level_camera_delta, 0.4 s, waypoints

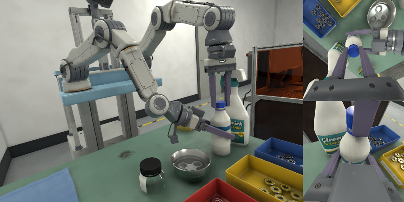R 216 251 504, 88 47 6, 7 0 -100, 59. L 201 149 500, 0 100 -1, -100 1 1, 30. Camera 321, -3 23 97, 99 11 0

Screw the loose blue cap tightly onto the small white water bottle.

R501499499501500500490 L502506504501500500470
